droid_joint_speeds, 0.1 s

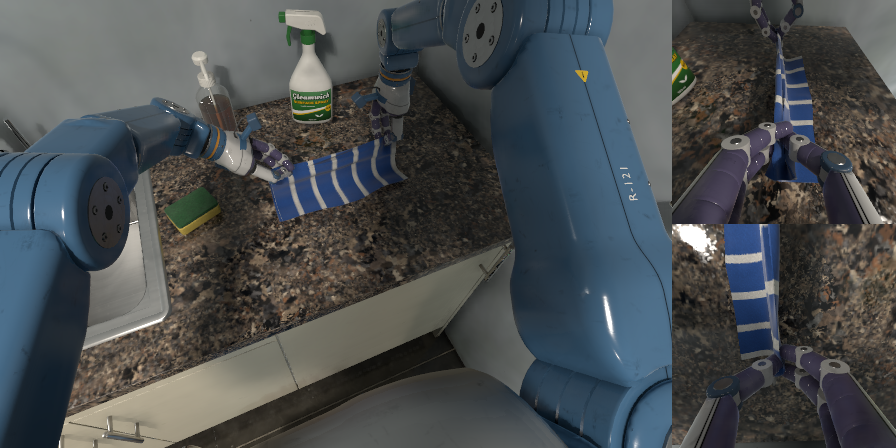R joints 120 16 59 -9 -58 -11, 666 -364 87, 1 0 -100, 100 3 1, 0, tips 0 -9 145, 12 3 146, -12 2 147. L joints 107 -19 48 63 -61 -20, 655 -129 87, -5 -74 -67, -100 7 0, 0, tips 0 3 146, 12 1 145, -12 -6 148. Torso joints 790. Camera 146 -28 631, 52 -22 -82, -38 -92 1

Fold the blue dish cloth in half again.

[0.63, 0.11, 0.78, -0.26, 0.16, 0.18, 1.00, 0.000, 0.000, 0.000, 0.000, 0.000, 0.000, 0.000, 0.000, 0.000, 0.53, -0.02, 0.82, 0.46, -0.23, -0.62, 1.00, 0.000, 0.000, 0.000, 0.000, 0.000, 0.000, 0.000, 0.000, 0.000, 0.000]
